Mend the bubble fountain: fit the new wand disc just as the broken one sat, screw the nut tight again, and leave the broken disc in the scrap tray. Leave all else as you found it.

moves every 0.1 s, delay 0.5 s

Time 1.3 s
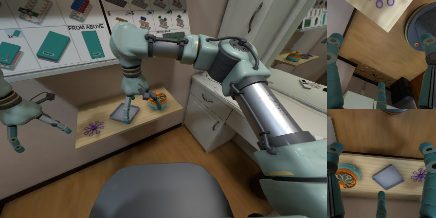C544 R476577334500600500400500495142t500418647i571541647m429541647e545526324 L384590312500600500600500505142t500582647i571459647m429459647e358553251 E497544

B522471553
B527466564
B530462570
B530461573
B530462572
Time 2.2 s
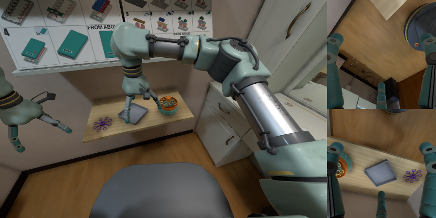C544 R477581332500600500400500492142t500418647i571541647m429541647e547530321 L386594307500600500600500508142t500582647i571459647m429459647e360558247 E497544

hold
hold
hold
hold
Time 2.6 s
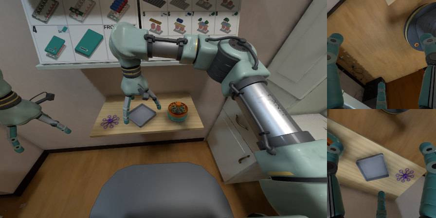C545 R476579335500600500400500494142t500418647i571541647m429541647e545528324 L385593311500600500600500507142t500582647i571459647m429459647e358556251 E497544

hold
R503499500
hold
hold
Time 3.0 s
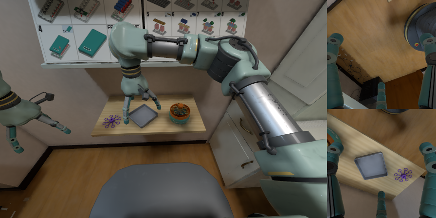C545 R474579334500600500400500495142t500418647i571541647m429541647e543527324 L383592312500600500600500506142t500582647i571459647m429459647e357555250 E497544

hold
hold
hold
hold
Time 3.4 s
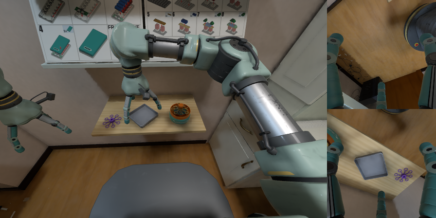C545 R475579335500600500400500495142t500418647i571541647m429541647e544528325 L384592313500600500600500506142t500582647i571459647m429459647e357555251 E497544

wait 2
R508499501501500500500t500502500i498499500m502499500
R516499503502500500500t500504501i495497502m505497502
R525500506504500500500t500514504i482490505m518490505
R530500508504500500500t500506500i495497500m505497500
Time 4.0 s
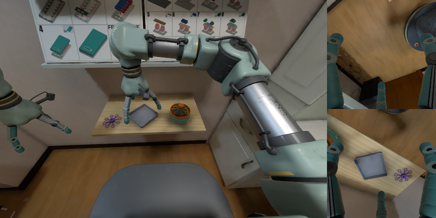C545 R475579335500600500400500495142t500418647i571541647m429541647e544528325 L384592313500600500600500506142t500582647i571459647m429459647e357555251 E497544

R533502511505500500500t500508500i496498500m504498500
R536503513505500500500t500504500i495497500m505497500
R538504515505500500500t500497499i503502498m497502498
R540504516506500501500t500503499i496498498m504498498
R542504518506500501500t500509498i496498497m504498497e537514500
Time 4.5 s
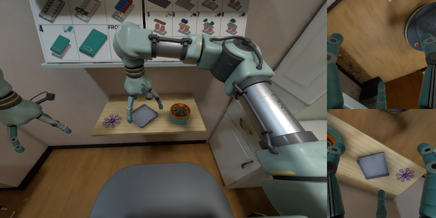C545 R479579336500600502400500495128t500426649i562535650m438535650e550528325 L384592313500600500600500506142t500582647i571459647m429459647e357555251 E497544

R543504520506500500500t500511499i493496499m507496499
R543506521505500500500t500509499i492495499m508495499
R542508522505500500500t500507500i490494500m510494500
R540511523504500500500i490494500m510494500
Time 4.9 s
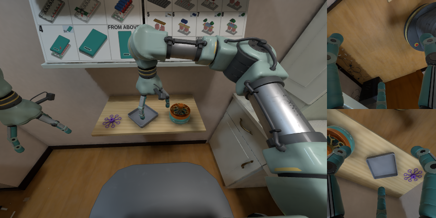C545 R488580340500600507400500495120t500430649i558534649m442534649e558529326 L383592313500600500600500506142t500582647i571459647m429459647e357555251 E497544

R538514523504500500500t500505500i489494500m511494500
R536516523504500500500t500506500i491495500m509495500
R533517523t500507500
R530516522503500500500t500508500i496497500m504497500e519527498
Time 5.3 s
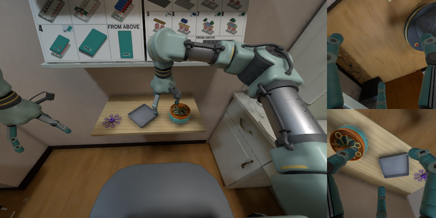C545 R501582346499599513400500495106t500439647i553531647m447531647e570532325 L383592313500600500600500506142t500582647i571459647m429459647e357555251 E497544

R527515521503500500500t500509500i496497500m504497500
R524514520t500511500i496497500m504497500
R520513517502500500500t500505500i495498500m505498500
R514510512t500505500
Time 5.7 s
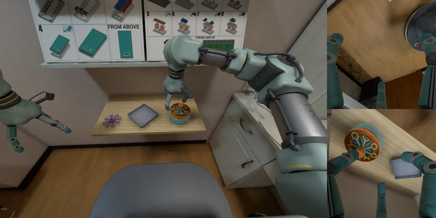C545 R512586354499599517400500495083t500446647i541524647m459524647e580538324 L383592313500600500600500506142t500582647i571459647m429459647e357555251 E497544

Rt500505499i493496499m507496499
R504501502t500503500i499499500m501499500
Rt500501500
hold
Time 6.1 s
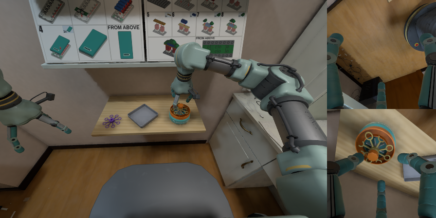C545 R520591361499598520400500494068t500457647i536520647m464520647e586546323 L383592313500600500600500506142t500582647i571459647m429459647e357555251 E497544

hold
hold
hold
R501498498
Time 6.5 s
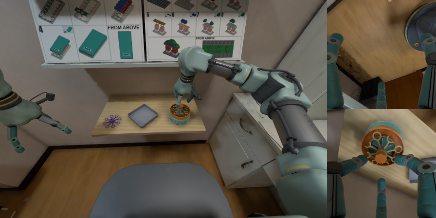C545 R524594364499598521400500495056t500463646i531518646m469518646e587549323 L383593312500600500600500506142t500582647i571459647m429459647e357555251 E497544

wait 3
R501501499t500501500i498499500m502499500
R501504500i499500500m501500500
R501509501t500505499i494497499m506497499
R501511502t500503500i497498500m503498500
R501514503t500505499i494496499m506496499
R502514503t500510497i488493496m512493496
R502515503t500501500i498499500m502499500
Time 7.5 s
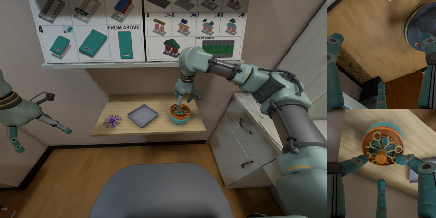C545 R524594364499598521400500495058t500463647i532518647m468518647e588549323 L383593312500600500600500506142t500582647i571459647m429459647e357555251 E497544

R502515502t500505499i494496498m506496498
R501513502t500498502i504503502m496503502
R501511501t500501500i499499500m501499500
Rt500498501i504503502m496503502
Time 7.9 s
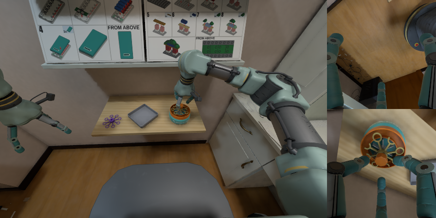C545 R524597365499598521400500495049t500466646i528516646m472516646e587551323 L383593312500600500600500506142t500582647i571459647m429459647e357555251 E497544

hold
hold
Rt500503500i497498500m503498500
Rt500511500i490494500m510494500
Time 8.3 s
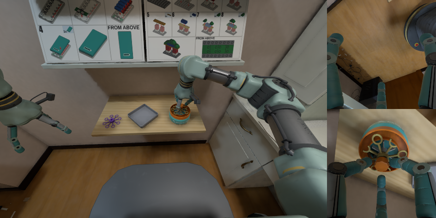C545 R524602366499598521400500495036t500472645i522512645m478512645e587555323 L383593312500600500600500506142t500582647i571459647m429459647e357555251 E497544

Ri490494500m510494500
Rt500503500i499499499m501499499
Rt500504498i492495496m507496496
Rt500510495i485491492m513492493
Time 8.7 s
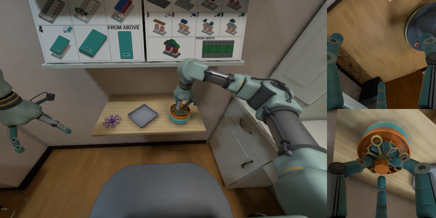C545 R524604366499598521400500495042t500471646i525515647m475515647e587556323 L383593312500600500600500506142t500582647i571459647m429459647e357555251 E497544

Rt500514493i481489490m518490490
Rt500513494i483490491m516491492
hold
hold
hold
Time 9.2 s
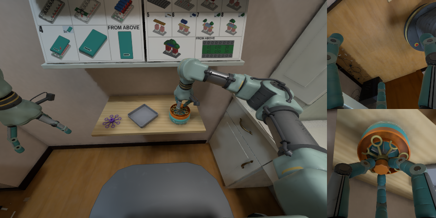C545 R524604366499598521400500495026t500478646i519511646m483510645e587556323 L383593313500600500600500506142t500582647i571459647m429459647e357555251 E497544

R501496499
R501494498
R502493497
R502492495t500514493i481488489m518490489
R501492494t500516492i479487487m520488487
R501493492t500518491i476486485m522487486
R501494491m521487486
R502493491
R502494491
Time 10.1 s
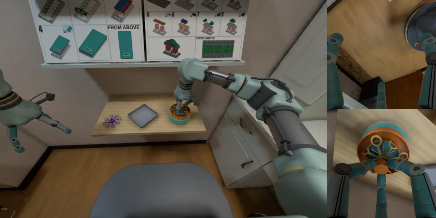C545 R524604366499598520400500495024t500479645i518510646m484509645e588556323 L383593312500600500600500506142t500582647i571459647m429459647e357555251 E497544

R501495491
R501497490
R501497490
R501497490
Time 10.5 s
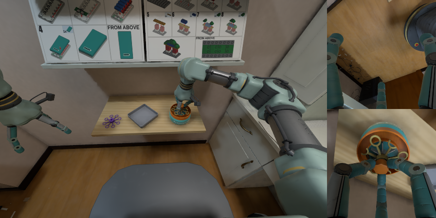C545 R524603364499598521400500494023t500479645i518509646m485509645e588555323 L383592312500600500600500506142t500582647i571459647m429459647e357555251 E497544

R501497490
R501497491
R501497491
R501496491
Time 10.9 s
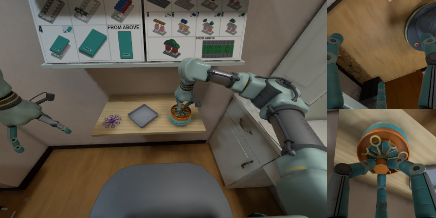C545 R524602362499598521400500495023t500479645i518509646m485509645e589554322 L383593312500600500600500506142t500582647i571459647m429459647e357555250 E497544

R502496491
R502496491
R502497491
R501497491
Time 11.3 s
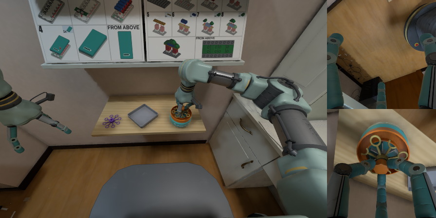C545 R524602359499598521400500495023t500479645i518509646m485509645e590554322 L383593312500600500600500506142t500582647i571459647m429459647e357555251 E497544

R501498490t500519490m520486486
R501498491
R501498491
hold
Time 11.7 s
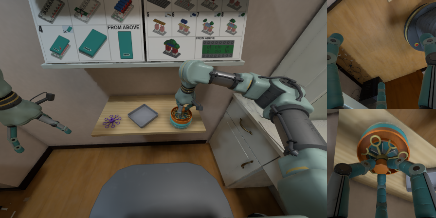C545 R525602357499598521400500495023t500479645i518509646m485509645e591553321 L383593312500600500600500506142t500582647i571459647m429459647e357555251 E497544

R501497495
hold
hold
hold
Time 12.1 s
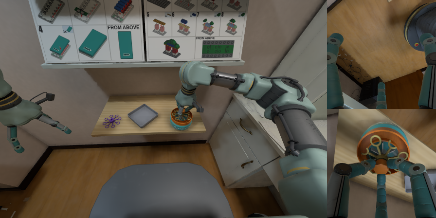C545 R525603354499598521400500495023t500479645i517509646m484509645e592553321 L383593312500600500600500506142t500582647i571459647m429459647e357555251 E497544

R501498498
hold
R500500499
R500500499
R501501499
